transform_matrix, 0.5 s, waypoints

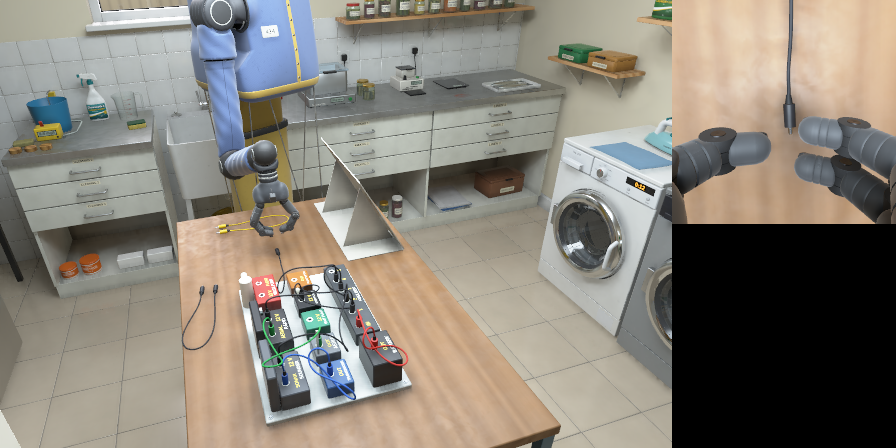R 661 -423 71, 16 -5 -99, -49 -87 -4, 18, tips 0 -21 158, 15 20 160, -15 19 160. Base. Camera 1839 -1127 871, -68 55 -50, 64 77 -3
matrix: 0.856 -0.492 0.158 0.661 -0.491 -0.870 -0.047 -0.423 0.161 -0.037 -0.986 0.071; gripper: 0.018; thumb: 0.000 -0.021 0.158; index: 0.015 0.020 0.160; middle: -0.015 0.019 0.160
base: 0.000 0.000 0.000

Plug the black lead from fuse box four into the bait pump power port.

matrix: 0.879 -0.465 0.103 0.661 -0.465 -0.885 -0.032 -0.425 0.106 -0.019 -0.994 0.053; gripper: 0.022; thumb: 0.000 -0.025 0.158; index: 0.015 0.024 0.160; middle: -0.015 0.023 0.160
